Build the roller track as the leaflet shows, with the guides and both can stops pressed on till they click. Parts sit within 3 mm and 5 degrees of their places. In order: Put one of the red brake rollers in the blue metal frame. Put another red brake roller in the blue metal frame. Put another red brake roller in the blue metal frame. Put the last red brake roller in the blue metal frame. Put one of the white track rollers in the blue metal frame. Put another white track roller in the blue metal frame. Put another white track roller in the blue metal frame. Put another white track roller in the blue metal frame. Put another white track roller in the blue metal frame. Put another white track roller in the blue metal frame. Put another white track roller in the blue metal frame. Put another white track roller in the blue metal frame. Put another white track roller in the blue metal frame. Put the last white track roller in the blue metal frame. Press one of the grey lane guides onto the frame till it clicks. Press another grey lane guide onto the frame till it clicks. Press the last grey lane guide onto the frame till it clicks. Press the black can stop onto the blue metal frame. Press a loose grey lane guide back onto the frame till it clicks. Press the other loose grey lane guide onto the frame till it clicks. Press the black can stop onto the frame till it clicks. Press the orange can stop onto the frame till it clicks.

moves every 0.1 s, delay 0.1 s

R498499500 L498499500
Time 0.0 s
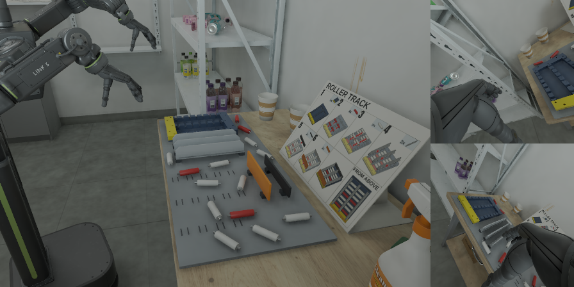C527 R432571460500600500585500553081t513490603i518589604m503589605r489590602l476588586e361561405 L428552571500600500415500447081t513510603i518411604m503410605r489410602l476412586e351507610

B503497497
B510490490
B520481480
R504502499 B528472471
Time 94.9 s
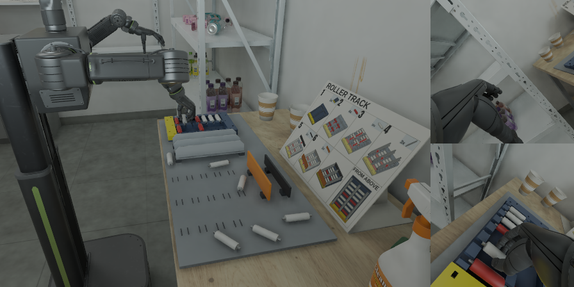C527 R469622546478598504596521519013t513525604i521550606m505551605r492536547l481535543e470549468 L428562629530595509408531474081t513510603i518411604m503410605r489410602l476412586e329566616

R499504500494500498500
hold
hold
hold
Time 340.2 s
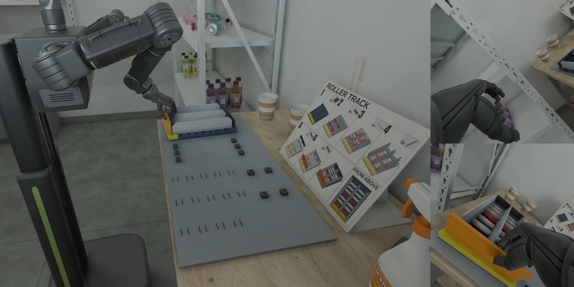C527 R454612529503600507598495522007t512529605i520549606m506550605r492534552l482534546e464520475 L426563627529595508408530475063t512499604i520423605m505423606r492466556l482467550e326564615

R504458488t501492499i500509499m500508500e494467473
R506450481i500506499m500505500l500500501e491461462
R508448475t500497500r500500502l500500501e487458454
R508456474l500500501e484461458
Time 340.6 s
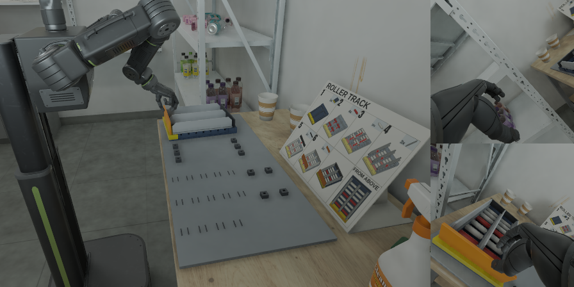C527 R455601526503600507598495522023t513522604i520557605m506558605r492534553l482534547e462512467 L426563627530595508408530475063t512499604i520423605m505423606r492466556l482467550e326563615

R507468477l500500501e484468467
R505481484t500501500e487478480
Rr500499501l501500501
R501496496
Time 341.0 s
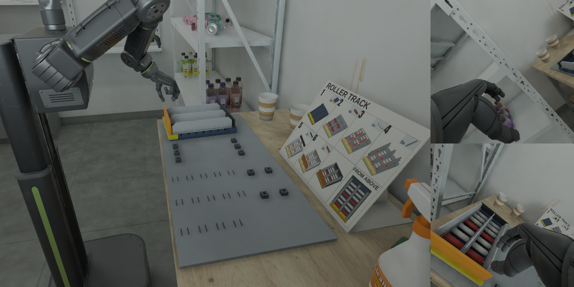C527 R458589519503600507598495522024t512521605i520558605m506558605r492534555l481534549e458501455 L426563627530595508408531476063t512499604i520423605m505423606r492466556l482467550e326564615

hold
Rl500499501
hold
hold
R502497492t500495500i500505500m500505500
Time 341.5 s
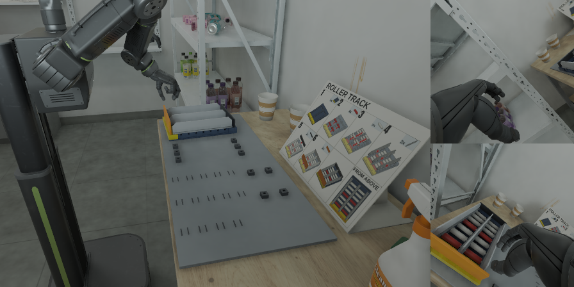C527 R458588518503600507598495522024t512521605i520558605m506558605r492533556l482533550e457499454 L426563627529595508408530475063t512499604i520423605m505423606r492466556l482467550e326564615

R506495485t500489500i500511500m500510500
R511492475t500485500i500515500m500515500
R514490467t500483500i500517500m500517500e495496458
R517489460t500482500i500517500m500517500e491497448
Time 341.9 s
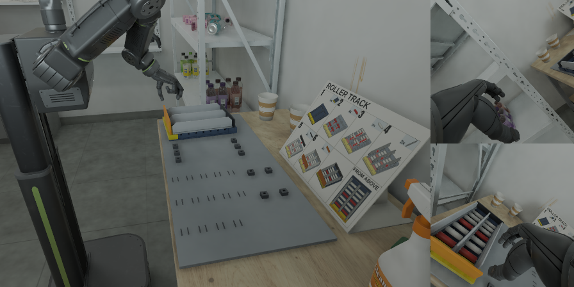C527 R460586514503600507598495522049t512509605i520571605m506571606r492533556l482533550e456499449 L426563627530595508408530475063t512499604i520423605m505423606r492466556l482467550e326564615

R520487456t500483498i500514499m500516500
R519488458e489508439
R518489462i500504499e491516442
R514491470e494519452
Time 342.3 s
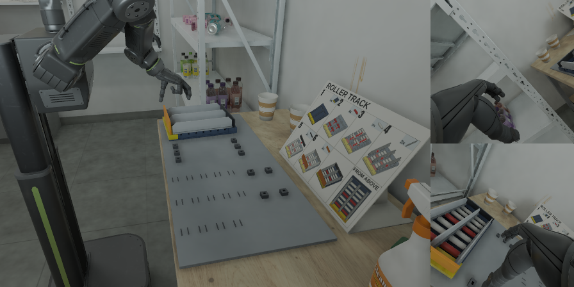C527 R467582499503600507597495522081t512490603i520588605m506589606r492533556l482533550e452500426 L426563627530595508408531476063t512499604i520423605m505423606r492466556l482467550e326564615

R511494477499500500500e495517464
R507496485e497512478
hold
hold
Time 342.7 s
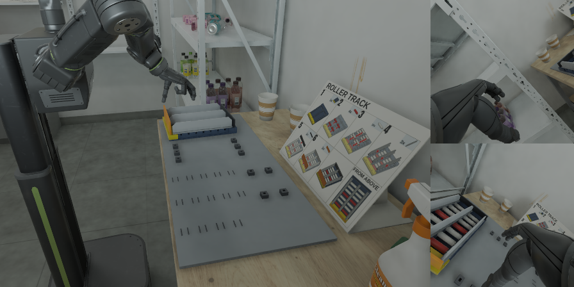C527 R470580493503600506597496522081t512489603i520589604m506589606r492533556l482533550e451505417 L426563627529595508408530475063t512499604i520423605m505423606r492466556l482467550e326564615

hold
hold
hold
hold
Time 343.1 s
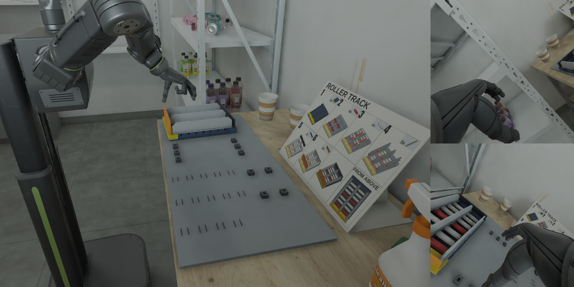C527 R470580493503600506597496522081t512489603i520589604m506589606r492533556l482533550e451505416 L426563627529595508408530475063t512499604i520423605m505423606r492466556l482467550e326563615

hold
hold
hold
hold
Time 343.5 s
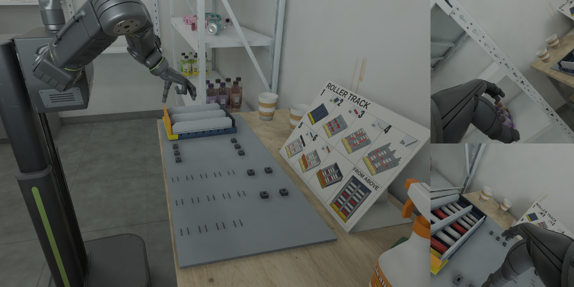C527 R470580493503600506598496522081t512489603i520589604m506589606r492533556l482533550e451505416 L426563627529595508408530475063t512499604i520423605m505423606r492466556l482467550e326563615

done
